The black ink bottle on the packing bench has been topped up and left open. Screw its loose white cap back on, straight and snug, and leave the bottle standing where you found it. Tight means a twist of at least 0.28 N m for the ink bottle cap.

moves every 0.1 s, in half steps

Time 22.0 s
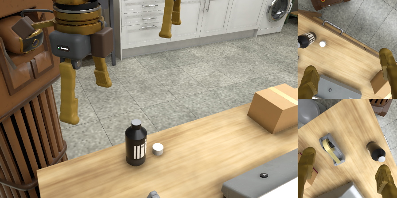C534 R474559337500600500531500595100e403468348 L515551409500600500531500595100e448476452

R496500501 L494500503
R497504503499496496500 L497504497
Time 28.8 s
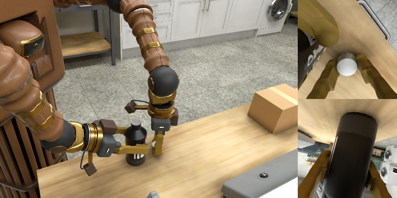C534 R498612368581542540456500590053e433518322 L510624375500600500501500600029e475534436

L496430501500492500500
L493412501500464500500
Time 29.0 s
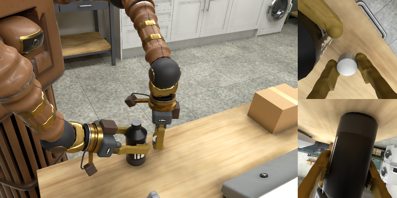C534 R498612368581542540456500590053e435518322 L510618375500600500497500600029e476531437

L491396503500426500500
L489386503500398500500
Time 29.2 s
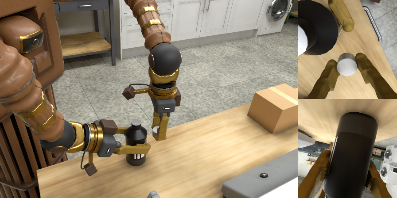C534 R498612368581542540456500590053e435518322 L510608375500600500472500596029e475524438

L486386500500386500500e482460487
L472396491500382500500
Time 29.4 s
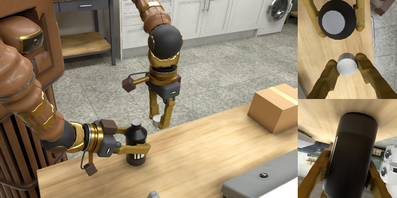C534 R498612368581542540456500590053e435518322 L509598374500600500440500580029e473516439

L449414479501382501500
L435442471500392500500e470482460
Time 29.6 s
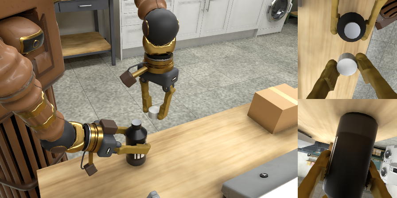C534 R498612368581542540456500590053e434518322 L504591372500600500415500553029e470510438

L428472466500406500500
L442496472500428500500
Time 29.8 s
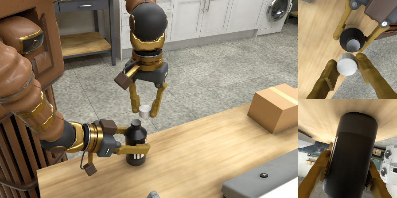C534 R498612368581542540456500590053e435518322 L499589370500600500406500533029e466506436

L461508482499450501500
L478508491500472500500
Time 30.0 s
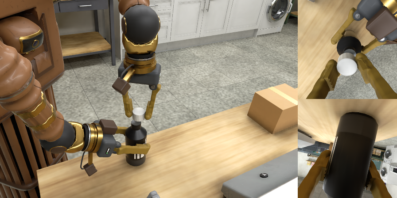C534 R498612368581542540456500590053e435518322 L495590367500600500401500513029e464505433

L487506498500488500500
hold
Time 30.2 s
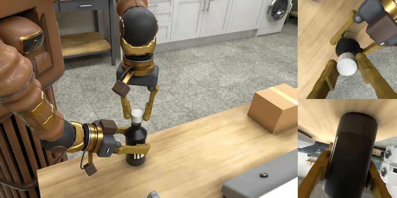C534 R498612368581542540456500590053e435518322 L494590367500600500401500510029e463505432

hold
L496498504
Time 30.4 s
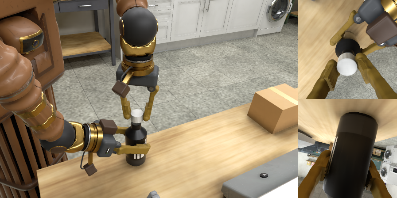C534 R498612368581542540456500590053e435518322 L494590367500600500401500510029e463505432

hold
L496502504
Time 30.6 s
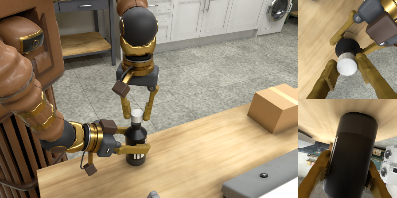C534 R498612368581542540456500590053e435518322 L494590367500600500401500510029e463505432

L493508504
L493516504
